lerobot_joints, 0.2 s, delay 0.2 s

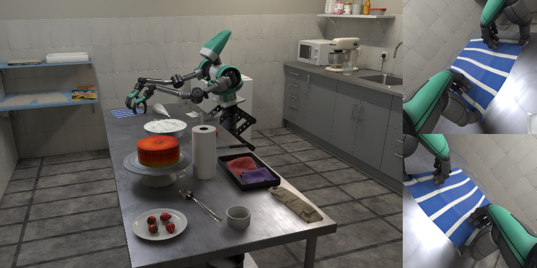R joints 81 8 -39 44 44 -65 -6, 752 -96 855, 1 1 -100, 91 42 1, 51, tips 15 14 124, 21 80 125, 4 80 125, -13 80 122, -28 82 109. L joints 79 13 -48 56 43 -66 10, 732 74 855, 2 0 -100, -94 35 -2, 51, tips 15 -14 124, 21 -80 125, 4 -80 125, -12 -80 122, -28 -83 109. Torso joints 175. Base. Camera 1143 2637 1594, -31 -89 -34, -94 33 -1
{"right_j1.pos": 80.8, "right_j2.pos": 8.4, "right_j3.pos": -39.2, "right_j4.pos": 43.8, "right_j5.pos": 43.8, "right_j6.pos": -64.9, "right_j7.pos": -5.6, "right_grip.pos": 53, "right_thumb_x.pos": 14.8, "right_thumb_y.pos": 13.6, "right_thumb_z.pos": 124.3, "right_index_x.pos": 21.1, "right_index_y.pos": 80.0, "right_index_z.pos": 125.5, "right_middle_x.pos": 3.8, "right_middle_y.pos": 79.8, "right_middle_z.pos": 125.0, "right_ring_x.pos": -12.7, "right_ring_y.pos": 80.3, "right_ring_z.pos": 121.7, "right_little_x.pos": -27.9, "right_little_y.pos": 82.2, "right_little_z.pos": 108.7, "left_j1.pos": 78.8, "left_j2.pos": 12.6, "left_j3.pos": -47.8, "left_j4.pos": 55.9, "left_j5.pos": 43.3, "left_j6.pos": -66.2, "left_j7.pos": 9.5, "left_grip.pos": 53, "left_thumb_x.pos": 14.5, "left_thumb_y.pos": -14.0, "left_thumb_z.pos": 124.4, "left_index_x.pos": 20.8, "left_index_y.pos": -80.3, "left_index_z.pos": 125.2, "left_middle_x.pos": 3.8, "left_middle_y.pos": -80.1, "left_middle_z.pos": 125.1, "left_ring_x.pos": -12.3, "left_ring_y.pos": -80.5, "left_ring_z.pos": 121.6, "left_little_x.pos": -28.0, "left_little_y.pos": -82.5, "left_little_z.pos": 108.8, "t1.pos": 175.1, "forward.pos": 0.0, "left.pos": 0.0, "turn_left.pos": 0.0}

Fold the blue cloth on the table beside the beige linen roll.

{"right_j1.pos": 81.7, "right_j2.pos": 7.2, "right_j3.pos": -39.1, "right_j4.pos": 40.4, "right_j5.pos": 44.0, "right_j6.pos": -63.3, "right_j7.pos": -6.8, "right_grip.pos": 38, "right_thumb_x.pos": 14.5, "right_thumb_y.pos": 19.8, "right_thumb_z.pos": 124.4, "right_index_x.pos": 21.1, "right_index_y.pos": 71.0, "right_index_z.pos": 125.5, "right_middle_x.pos": 3.8, "right_middle_y.pos": 71.2, "right_middle_z.pos": 125.0, "right_ring_x.pos": -12.7, "right_ring_y.pos": 71.2, "right_ring_z.pos": 121.7, "right_little_x.pos": -28.0, "right_little_y.pos": 70.2, "right_little_z.pos": 108.8, "left_j1.pos": 79.3, "left_j2.pos": 11.5, "left_j3.pos": -47.9, "left_j4.pos": 53.3, "left_j5.pos": 43.3, "left_j6.pos": -65.0, "left_j7.pos": 8.6, "left_grip.pos": 39, "left_thumb_x.pos": 14.5, "left_thumb_y.pos": -18.9, "left_thumb_z.pos": 124.4, "left_index_x.pos": 20.7, "left_index_y.pos": -71.2, "left_index_z.pos": 125.3, "left_middle_x.pos": 3.8, "left_middle_y.pos": -71.0, "left_middle_z.pos": 125.1, "left_ring_x.pos": -12.3, "left_ring_y.pos": -71.4, "left_ring_z.pos": 121.7, "left_little_x.pos": -27.4, "left_little_y.pos": -70.5, "left_little_z.pos": 108.8, "t1.pos": 174.5, "forward.pos": 0.0, "left.pos": -0.2, "turn_left.pos": 0.0}
